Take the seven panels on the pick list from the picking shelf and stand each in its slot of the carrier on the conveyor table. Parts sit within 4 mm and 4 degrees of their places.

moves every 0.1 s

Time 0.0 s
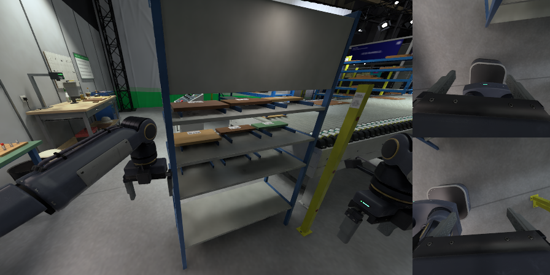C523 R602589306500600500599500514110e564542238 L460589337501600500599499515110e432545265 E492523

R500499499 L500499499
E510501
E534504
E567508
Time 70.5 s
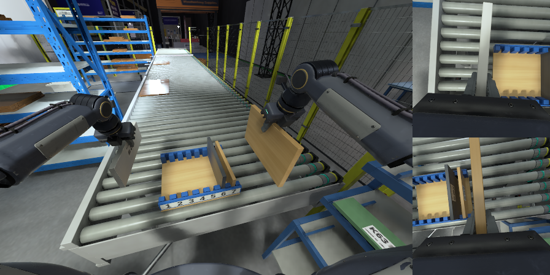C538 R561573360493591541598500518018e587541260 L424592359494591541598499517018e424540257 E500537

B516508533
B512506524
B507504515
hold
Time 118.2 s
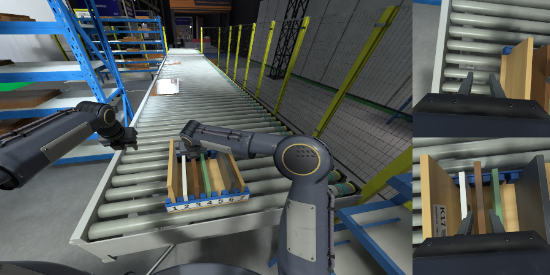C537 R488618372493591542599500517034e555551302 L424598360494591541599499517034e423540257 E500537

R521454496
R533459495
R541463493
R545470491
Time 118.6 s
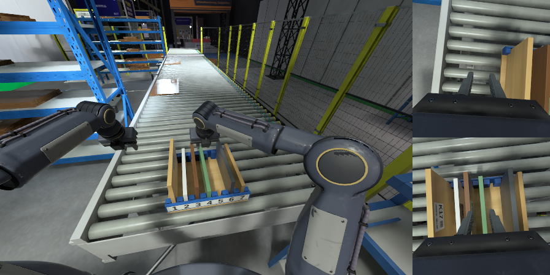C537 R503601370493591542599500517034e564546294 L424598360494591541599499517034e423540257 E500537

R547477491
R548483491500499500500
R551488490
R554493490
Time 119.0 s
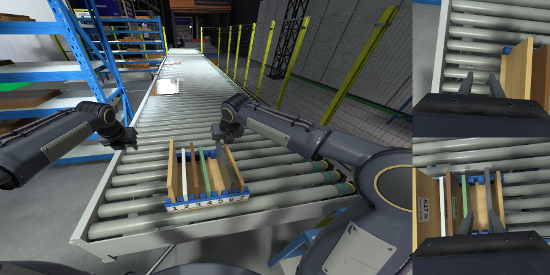C537 R524595367492590542598501518034e576542282 L424598360494591541599499517034e423540257 E500537

R555498490
R554501490
R554503490
R549504490
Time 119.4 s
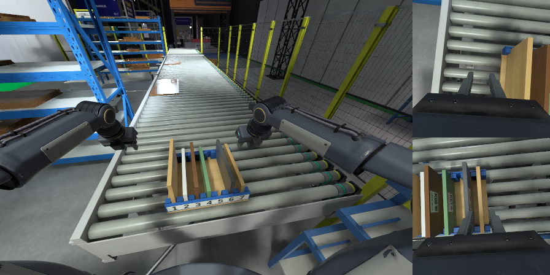C537 R547596363492590542598501517034e583541268 L424598360494591541599499517034e423540258 E500537

R545504490
R535503492
R523503494
R513502497
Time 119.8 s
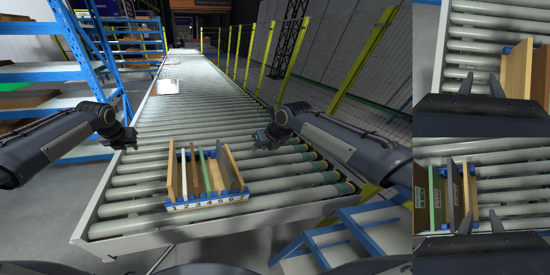C537 R560597360492591542598501517034e585540260 L424598360494591541599499517034e423540258 E500537

hold
R501499499
hold
hold
B499500498
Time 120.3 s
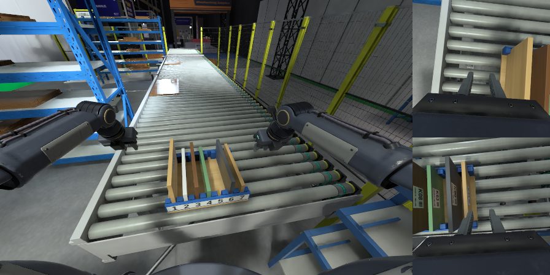C537 R560597360492591542598500517034e585540260 L424598360494591541599499517034e423540258 E500537

B496498492
B492496484
B488494475
B484493466
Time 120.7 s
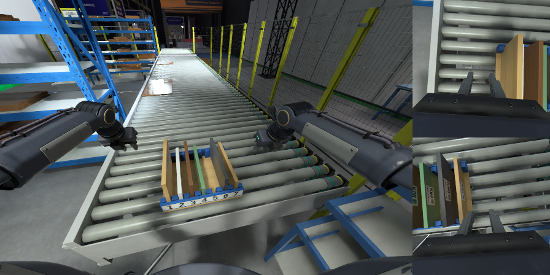C537 R560597360492591542598500517034e584540261 L424598360494591541599499517034e423540257 E500537

B480492458
B475490450
B472488443
B469487436
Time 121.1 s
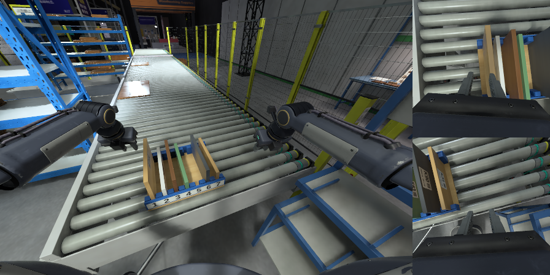C537 R560597360492591542598500517034e584540263 L424598360494591541599499517034e422540257 E500537

B466487431
B463486426
B462485422
B461485421
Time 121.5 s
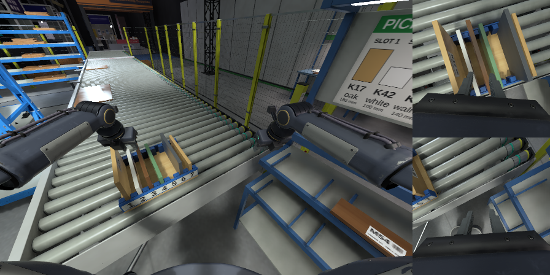C537 R560597360492591542598500517034e583540264 L424598360494591541599499517034e421540257 E500537

B459484417
B459484416
B459485416
B458485416
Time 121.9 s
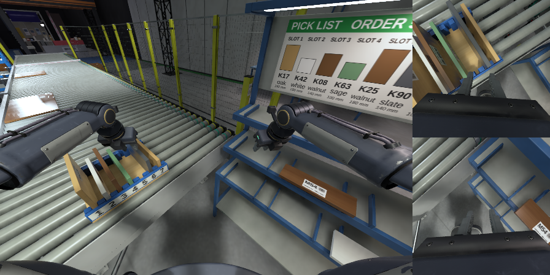C537 R560597360492591542598501517034e583540264 L424598360494591541599499517034e421540257 E500537

B460485420
B461484421
B464485425
B467487431
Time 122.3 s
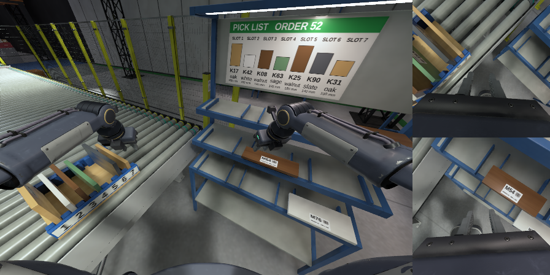C537 R560597360492591542598501517034e583540264 L424597360494591541599499517034e421540257 E500537

B469488436
L499500499500500499500 B471489442
B474489448
B479491456
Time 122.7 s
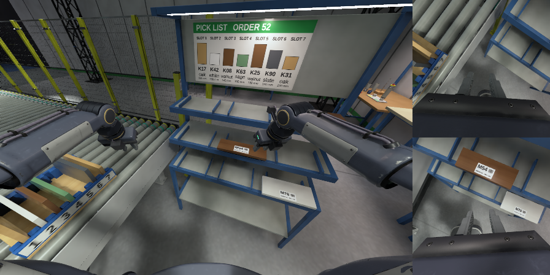C537 R560597360492591542598500517034e584540262 L424598360495591541599498517034e422540258 E500537

B483492464
B487494473
B491496481
L499499499 B495498490
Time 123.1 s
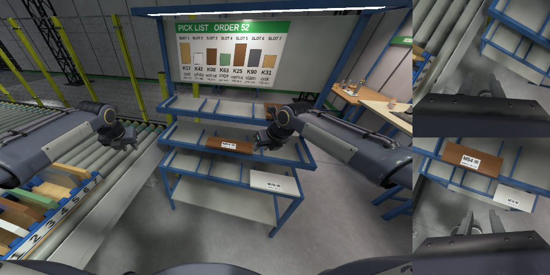C537 R560597360492591542598500517034e584540261 L424598360494591541599498517034e422540258 E500537

hold
hold
hold
hold
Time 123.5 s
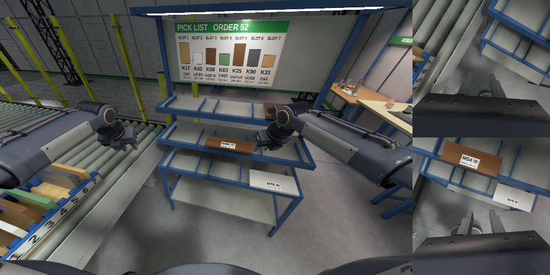C537 R560597360492591542598500517034e585540260 L424598360495591541599498517034e423540258 E500537

hold
R502501502502499499500
R503503508503497499500
R507506517506494498500
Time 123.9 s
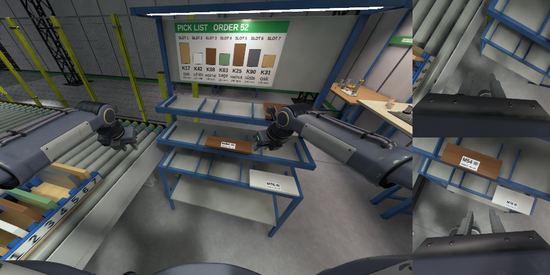C537 R561598363492589544598499521034e585540260 L424598360495591541599498517034e423540258 E500537

R510508525509492497500
R513511529512490496500
R515512532514489496500
R516512533515489496500
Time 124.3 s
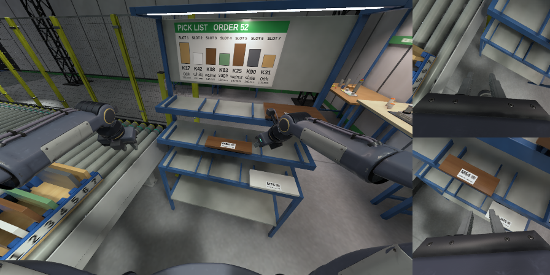C537 R567603376489581558593488534034e586541265 L424598360495591541599498517034e423540258 E500537

R516511532515489496500
R518510530515489495500
R520509529515489494500
R521506526514490492500
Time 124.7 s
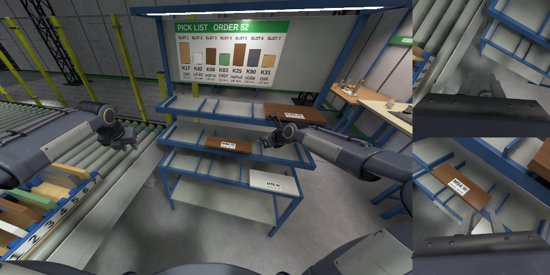C537 R574608389484568571585473544034e591545272 L424598360495591541599498517034e423540258 E500537

R520503522514491491500
R521501518514492490500
R523499514513493488500
R523497511512494487500
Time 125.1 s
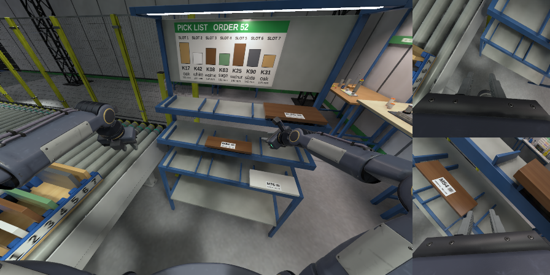C537 R584608397486556582574451547034e597549275 L424598360495591541599498517034e423540257 E500537

R522494508512494486500
R521492504512495486500
R521490501512495485500
R520489499511495485500
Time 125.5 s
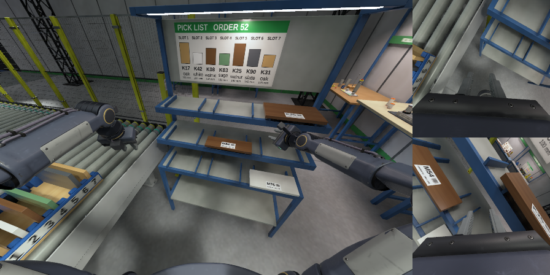C537 R593605399489544589557429542034e604553273 L424598360495591541599498517034e423540257 E500537

R519489498511496486500
R518488498511496486500
R517488497511495486500
R517488497512495486500
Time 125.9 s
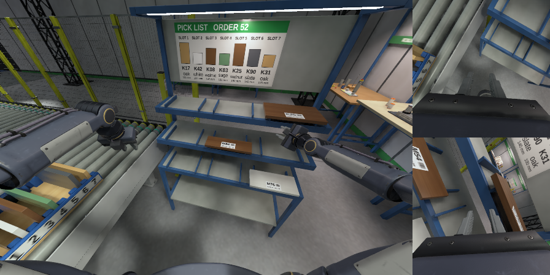C537 R600600399491531595538413532034e611558269 L424598360495591541599498517034e423540258 E500537

R517488496513495486500
R516487496513495486500
R515487497512495487500
R515486498512494488500
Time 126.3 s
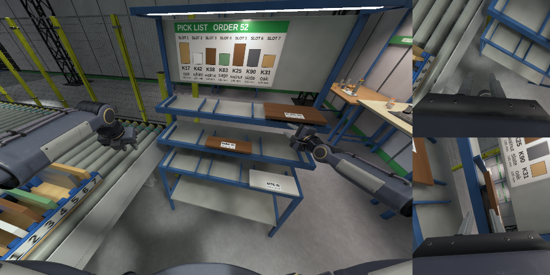C537 R607595398488516598517403518034e623570264 L424598360495591541599498517034e423540258 E500537

R514486498513494488500
R514487500512495489500
R512489502510495491500
R509492505507496494500
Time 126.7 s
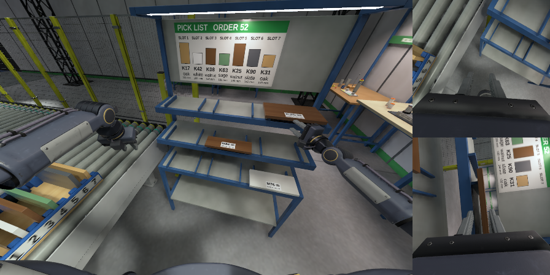C537 R613591398482503598502400503034e634592263 L424598360495591541599498517034e423540258 E500537

R506495506504498497500
R501497504
hold
hold
hold
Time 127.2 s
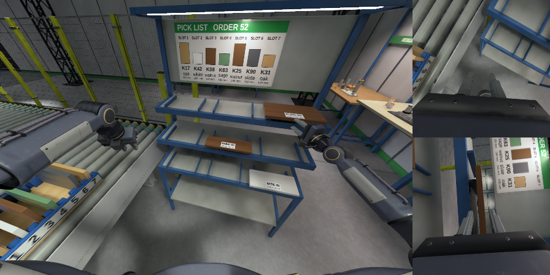C537 R614590400481501598500400501034e636600265 L424598360495591541599498517034e423540258 E500537

hold
hold
hold
R498499499
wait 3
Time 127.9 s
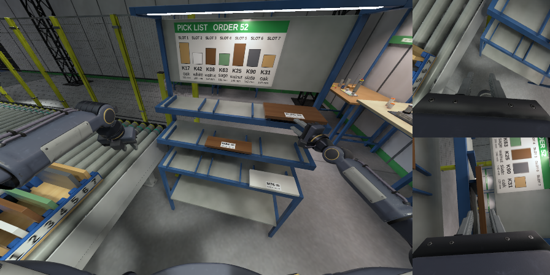C537 R614590400481501598500400501034e636599265 L424598360495591541599498517034e423540258 E500537

R501498503
R503498509501500499500
R506498518
R507498525
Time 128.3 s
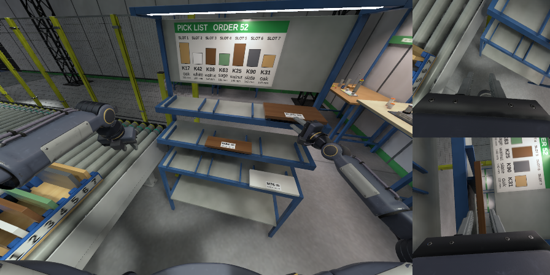C537 R616590406481500598500400500034e636603270 L424598360495591541599498517034e423540258 E500537

R507498527
R506499524
R506499521
R505499519500501500466
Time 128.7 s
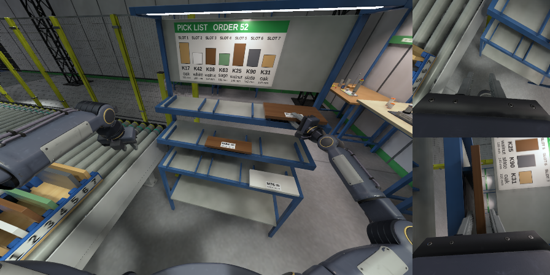C537 R619590417481500598500400500034e633609282 L424598360495591541599498517034e423540257 E500537

R503499514
R501499509
hold
hold
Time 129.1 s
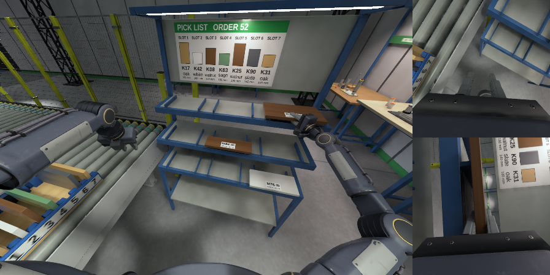C537 R619590420481500598500400500018e631610287 L424598360495591541599498517034e423540257 E500537

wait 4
R499496499
R499492497
R498486491
R496481484
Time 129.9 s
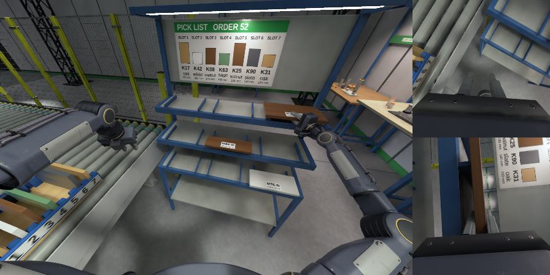C538 R619588419482502598500400502018e631607285 L424598360495591541599498517034e423540257 E500537

R491476477501501500500
R488475475498503502500
R485475480495505504500
R484478487492506505500
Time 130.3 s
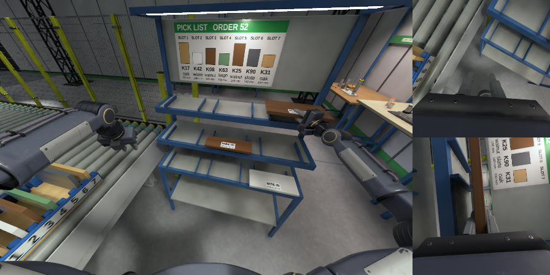C537 R615580410486506599505400507018e630588275 L424597360494591541599498517034e423540257 E500537

R482477491490507507500
R482476491489509508500
R482475491489509508500
R482475490490509509500
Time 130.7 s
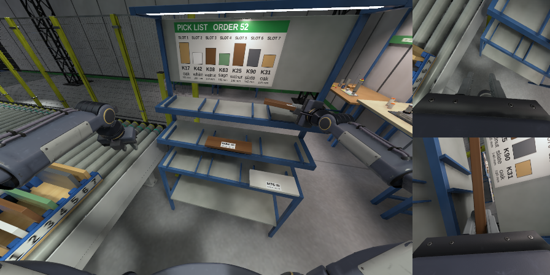C537 R608571407497524597519405524018e613561271 L424598360494591541599498517034e423540257 E500537

R482477491490509510500
R481477490491509510500
R480479490491509510500
R481481489491509510500
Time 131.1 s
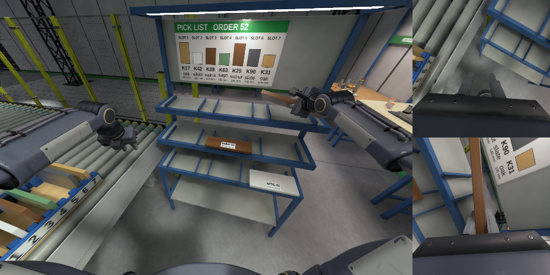C537 R601563403505540591538415535018e601551272 L424598360495591541599498517034e423540257 E500537

R481484488491510511500
R480488485490510511500
R479492483490510511500
R478494482491509511500
